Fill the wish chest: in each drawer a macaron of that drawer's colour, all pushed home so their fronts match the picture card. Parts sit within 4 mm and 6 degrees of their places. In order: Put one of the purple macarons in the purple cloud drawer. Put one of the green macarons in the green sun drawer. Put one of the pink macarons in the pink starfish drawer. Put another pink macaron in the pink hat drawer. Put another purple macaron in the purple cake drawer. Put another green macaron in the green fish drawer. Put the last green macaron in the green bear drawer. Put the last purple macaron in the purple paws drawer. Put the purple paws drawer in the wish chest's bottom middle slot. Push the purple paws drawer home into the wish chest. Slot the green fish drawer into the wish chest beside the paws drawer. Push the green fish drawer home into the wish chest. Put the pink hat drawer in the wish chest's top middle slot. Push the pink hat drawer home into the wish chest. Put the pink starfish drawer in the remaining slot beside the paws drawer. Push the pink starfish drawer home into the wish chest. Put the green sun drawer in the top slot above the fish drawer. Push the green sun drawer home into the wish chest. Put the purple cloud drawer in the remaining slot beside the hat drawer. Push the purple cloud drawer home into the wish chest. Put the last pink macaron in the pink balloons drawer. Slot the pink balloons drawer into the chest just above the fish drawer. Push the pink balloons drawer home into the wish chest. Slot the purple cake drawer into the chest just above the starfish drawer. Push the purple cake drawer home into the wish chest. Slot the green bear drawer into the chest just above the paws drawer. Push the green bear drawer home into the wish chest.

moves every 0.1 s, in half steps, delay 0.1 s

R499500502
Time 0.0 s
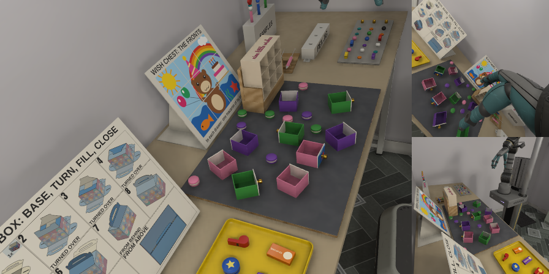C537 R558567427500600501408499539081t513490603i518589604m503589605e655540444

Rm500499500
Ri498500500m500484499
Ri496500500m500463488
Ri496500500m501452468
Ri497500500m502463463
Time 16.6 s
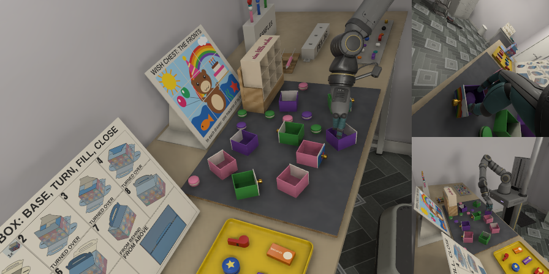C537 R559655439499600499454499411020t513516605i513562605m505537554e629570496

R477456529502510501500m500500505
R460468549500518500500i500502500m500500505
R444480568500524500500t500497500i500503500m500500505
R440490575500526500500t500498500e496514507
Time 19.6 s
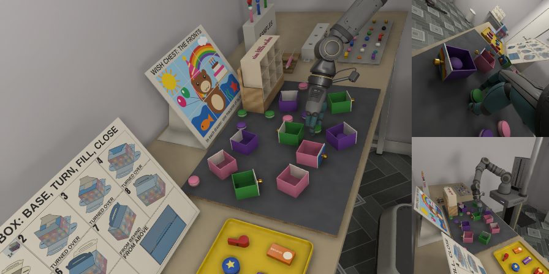C537 R547663454499600500438500421017t512519605i513561606m505537562e625576498

Rt500505500i500494500
Rt500503499i500496499
Rt501507498i501492498m500500498
Rm500500497
Rt501508498i502491498
Ri501492498m500500497
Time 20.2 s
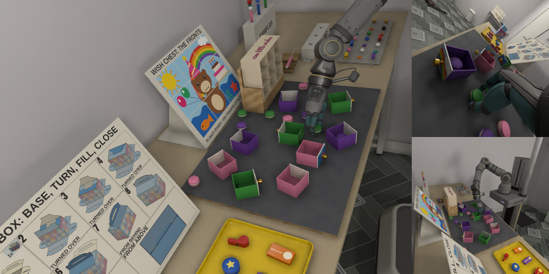C537 R547663454499600500438499421014t513521604i512559605m506537561e625576498

R500498500m500500497
R498488501
R498472501
R498450501t500508499m500500497
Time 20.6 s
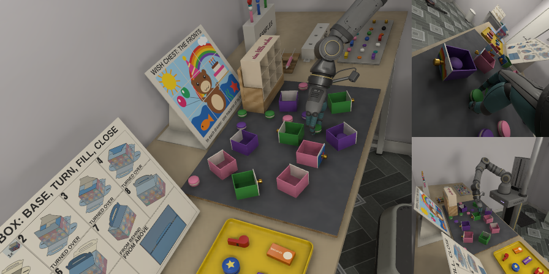C537 R547663454499600500438500421014t513521604i512558605m506537557e625576498

R501432502
R506418507
R515416515500502500500
R535432534500508500500
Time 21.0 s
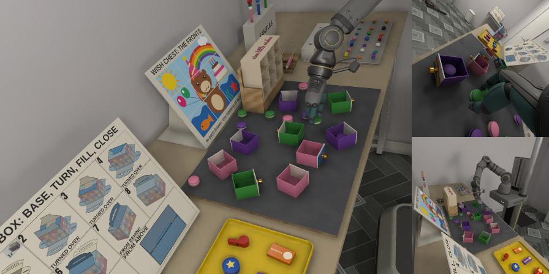C537 R547652455499600500438500422014t512521605i512558605m506537554e630570496

R555454553500514500500
R572478571499518498500
R584492582498520499500
R587498586499522498500
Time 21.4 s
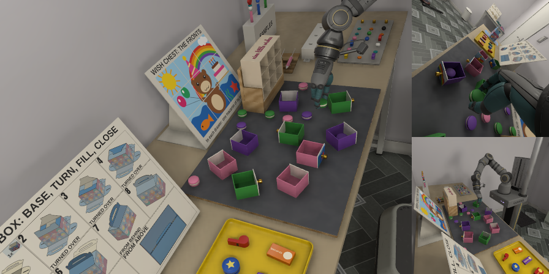C537 R554645461499600501434500425014t512521605i512558605m506537554e639567496

R584502584499522498500
R568512566499518498500
R548524547499512498500
R526532526
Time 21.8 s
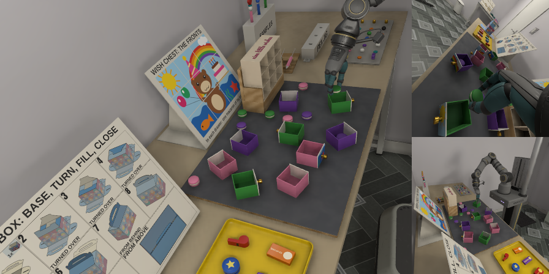C537 R566645474499600500426499433014t512521605i512558605m506537554e655566496

R510534514
R504526505
R501514502
hold
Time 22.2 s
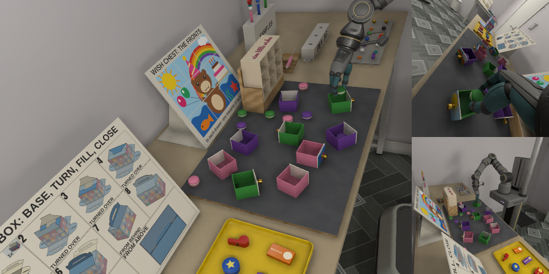C537 R570650477500600500424500435014t512521605i512558605m506537554e657567497

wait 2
R499502502
R499506502
R499510502
R499514502501502502500
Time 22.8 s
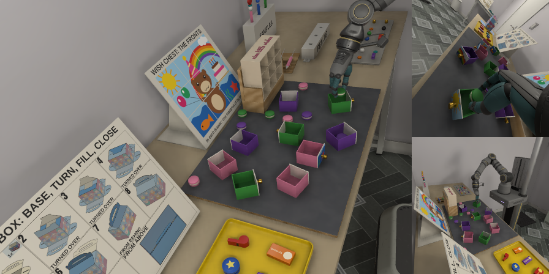C537 R570651477500600500424500435014t512521605i512558605m506537554e656568497

R499514502
R499516502
R499514502
R499516502
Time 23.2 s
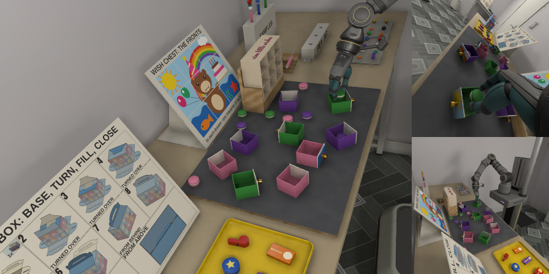C537 R570653477499600500423499436014t512521605i512558605m506537554e656569498

R499514502
R499510502
Rt500506499i501495499
Rt500502500i500498500
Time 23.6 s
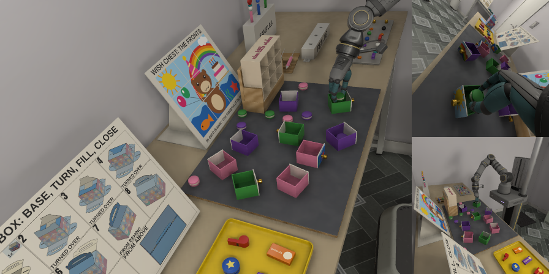C537 R569655478499600500423499436014t512521605i512558605m506537554e655569499

Rt500499500i500501500
Rt500499500i500501500
Rt500498500i500502500
Rt500497500i500502500
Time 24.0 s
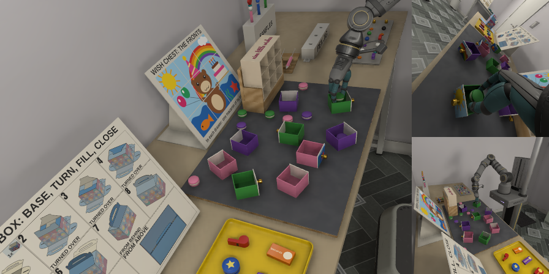C537 R569655478499600500423499436016t512519605i512560605m506537554e655569499

Ri500502500
Rm500500501
hold
Rm500500502
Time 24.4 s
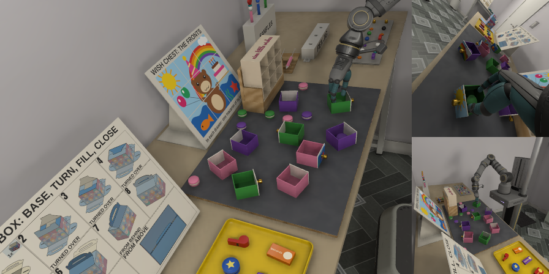C537 R569655478499600500423499436020t512517605i512562605m506537555e655569499

Rm500500501
hold
hold
Ri500499500
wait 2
R498488501
R499474502
R496456507500504500500m500500502
R492446517500508500500t500499500i500502500m500500504e517486487
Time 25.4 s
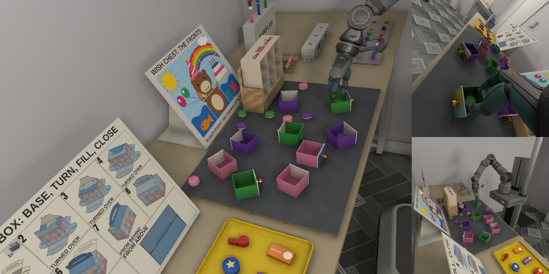C537 R569653478499600500423499436020t512517605i512561605m506537556e655569498

R478454539500518500500m500500505
R465468566500530500500m500500504
R454486588500540500500t500498500i500502500
R447496598500546500500m500500502
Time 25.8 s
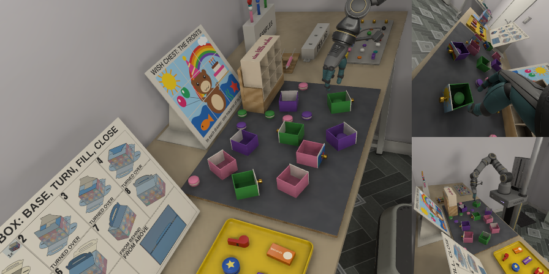C537 R566647484499600500417499444021t512516605i512563605m506537561e657567497

R445498601500548500500i500502500
R445498601500548500500
R445498601501548502500t501498500i501502500
R449500598501546502500
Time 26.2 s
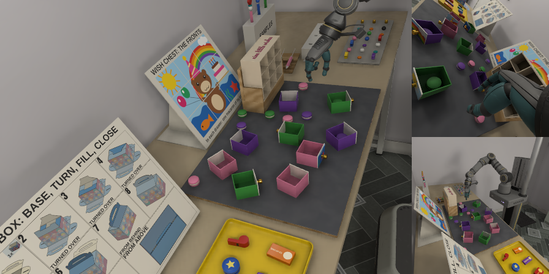C537 R558646499500600500406500466024t512514605i512565605m506537562e651566497

R455510583501538502500
R466520564502530499500i500501500
R478530539
R489532520
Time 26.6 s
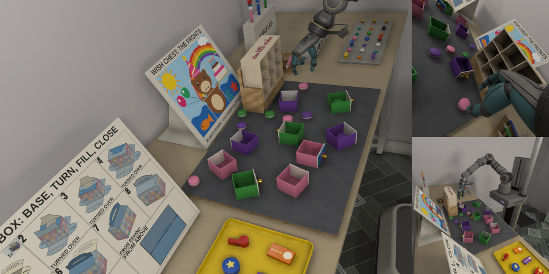C537 R551648512499600500401499485026t513513605i513566605m506537562e644567498

R494524508
hold
R498506501
hold
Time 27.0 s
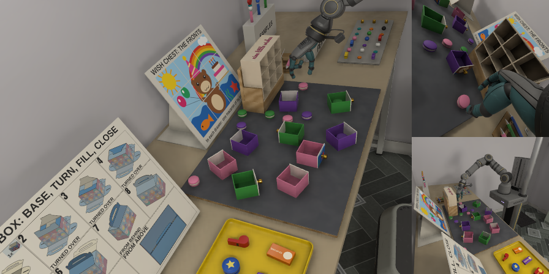C537 R550652513500600501401500488026t513513605i513566605m506537562e642569499

hold
hold
R501510498
R501522498
R505540495499500502500
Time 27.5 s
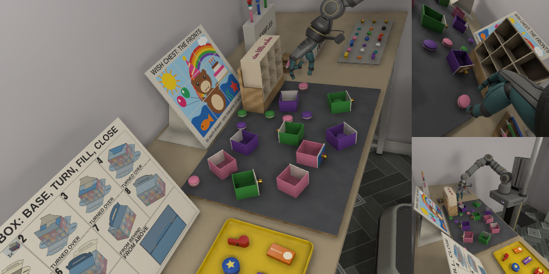C537 R550653513500600501401500488026t513513605i513566605m506537562e642569499

R505550495
R507550494
R505540495500500500500
R503526497
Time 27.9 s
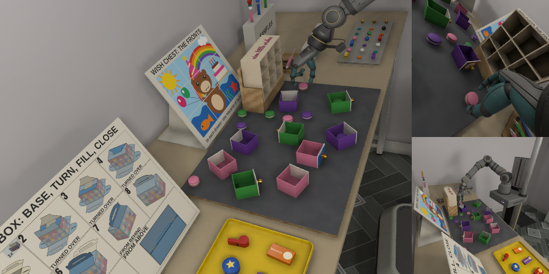C537 R551660512498600500401499488026t513513605i513566605m506537562e641572500

hold
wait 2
Rt500504500i500497500
Rt500506500i500495500
hold
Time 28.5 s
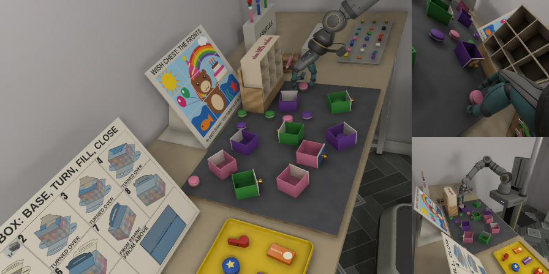C537 R551662512499600500401499488024t513514605i513565605m506537562e640573501

Rt500506500i500495500
Rt500506500i500495500
Ri500495500
Rt500501500i500499500
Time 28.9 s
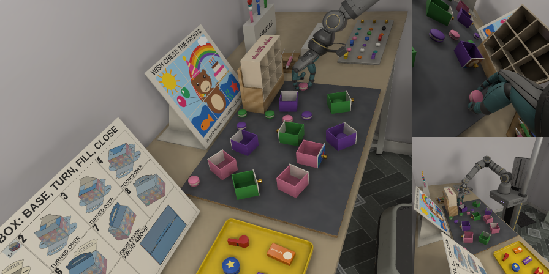C537 R551662512499600500401499488016t513520605i513560605m506537562e640573501

Rt500505498i500495499m500500499
Rt500508497i501493498m500500497
Rt500508498
Ri501492498m500500497
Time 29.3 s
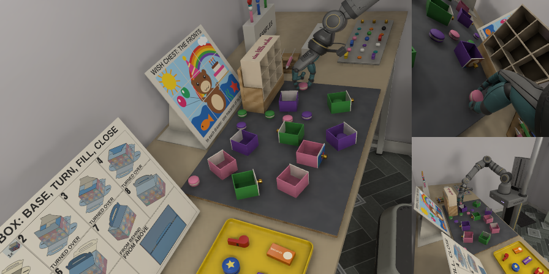C537 R551662512499600500401499488014t513521604i513559605m506537561e640573501

Rm500500497
Rt501508499
Rm500500497
hold
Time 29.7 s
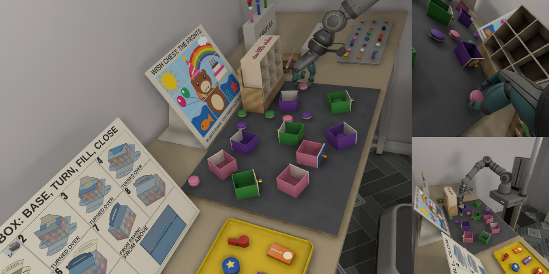C537 R551662512499600500401499488014t513521605i513559605m506537557e640573501

R500498500
R500486500m500501498
R500470500
R500446500
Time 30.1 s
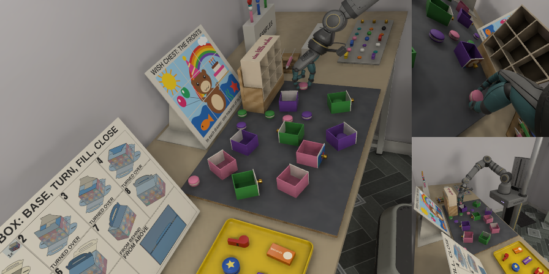C537 R551661512499600500401499488014t513521605i513559605m506537555e641573501

R501428498
R500418485
R496418470
R489438439
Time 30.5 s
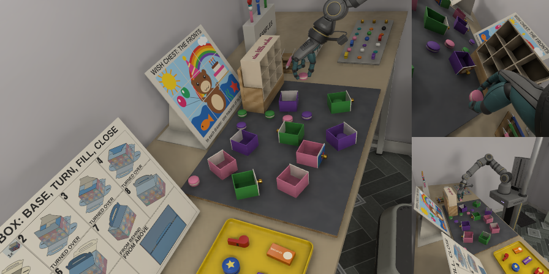C537 R551651511499600500401499488014t513521605i513559605m506538554e643568498

R484462413500498500500
R479482390
R478492379
R477498374498498501500
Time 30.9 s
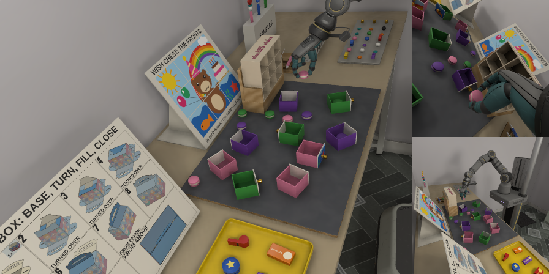C537 R549644498499600501401499487014t513521605i513559605m506538554e642561492

R478502371
R478502369498496501500
R478498369
R478496369
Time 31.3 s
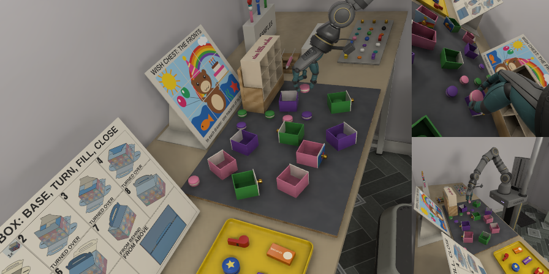C537 R545645478499600500401499486014t513522605i513559605m506538554e636554483

R478494369500498500500
R478496369500498500500
R476498372
R478500371500498500500
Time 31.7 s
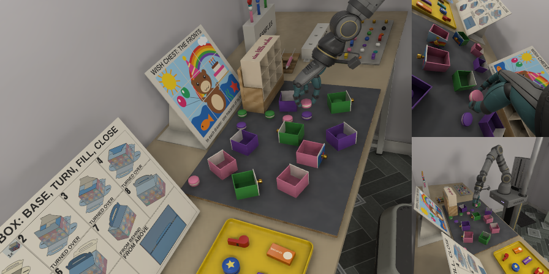C537 R542644458499600500401499485014t513522605i513559605m506538554e629548470

R478500371500498500500
R478498371500496500500
R479498375
R481510397
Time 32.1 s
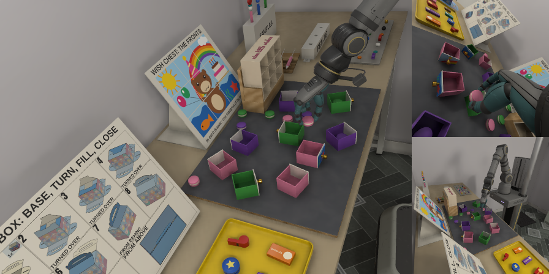C537 R539644439499600500401499484014t513522605i513559605m506538554e623546456

R487522425
R492532457
R496534480
R498524492
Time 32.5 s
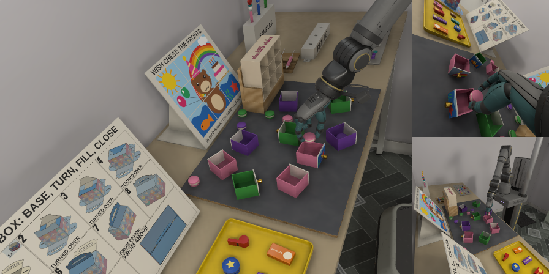C537 R537648427499600500401499483014t513522605i513559605m506538554e619547445

hold
hold
R501502502
R501500502
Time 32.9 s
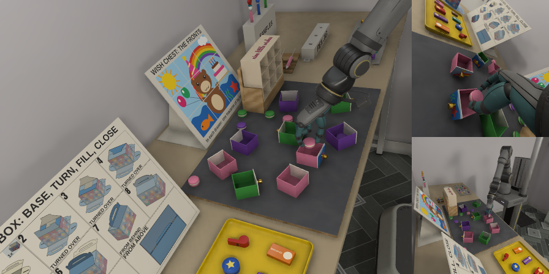C537 R537650426499600500401499483014t513522605i513559605m506538554e617548443

hold
R501500502
R501504502
R501508502
R501512502
R501514502
R501516502
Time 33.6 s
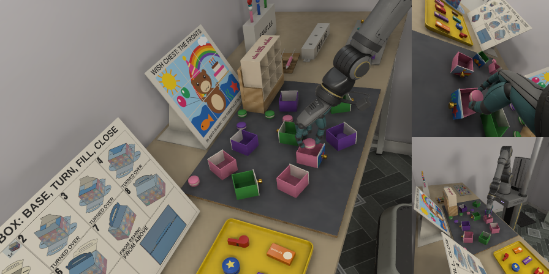C537 R537651426499600500401499483014t513522605i513559605m506538554e616548443

R501516502
R501516502
R501514502
R501512504
